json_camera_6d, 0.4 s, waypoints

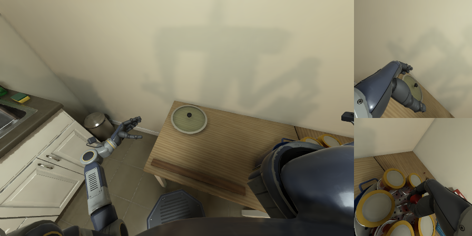R 608 164 437, 0 62 79, 100 -4 4, 0, tips 18 37 123, 26 55 126, 6 49 122, -10 42 56, -22 42 51. L -195 47 609, 96 -16 21, 26 76 -59, 96, tips 16 12 122, 21 -106 124, 4 -106 125, -12 -107 121, -28 -105 102. Base. Camera 744, 0 -61 -79
{"right": {"position": [0.608, 0.164, 0.437], "rotation": [-0.057, -0.786, 0.615, 0.998, -0.043, 0.037], "gripper": 0.000, "thumb": [0.018, 0.037, 0.123], "index": [0.026, 0.055, 0.126], "middle": [0.006, 0.049, 0.122], "ring": [-0.010, 0.042, 0.056], "little": [-0.022, 0.042, 0.051]}, "left": {"position": [-0.195, 0.047, 0.609], "rotation": [0.066, -0.625, -0.778, 0.259, 0.763, -0.592], "gripper": 0.096, "thumb": [0.016, 0.012, 0.122], "index": [0.021, -0.106, 0.124], "middle": [0.004, -0.106, 0.125], "ring": [-0.012, -0.107, 0.121], "little": [-0.028, -0.105, 0.102]}, "base": [0.000, 0.000, 0.000]}

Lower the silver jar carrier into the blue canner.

{"right": {"position": [0.606, 0.155, 0.425], "rotation": [-0.057, -0.790, 0.610, 0.998, -0.049, 0.030], "gripper": 0.000, "thumb": [0.020, 0.071, 0.105], "index": [0.018, 0.032, 0.115], "middle": [0.005, 0.038, 0.116], "ring": [-0.010, 0.042, 0.056], "little": [-0.022, 0.042, 0.051]}, "left": {"position": [-0.196, 0.048, 0.609], "rotation": [0.064, -0.625, -0.778, 0.259, 0.764, -0.592], "gripper": 0.096, "thumb": [0.015, 0.011, 0.123], "index": [0.021, -0.106, 0.124], "middle": [0.004, -0.106, 0.125], "ring": [-0.012, -0.107, 0.121], "little": [-0.028, -0.105, 0.102]}, "base": [0.000, 0.000, 0.000]}
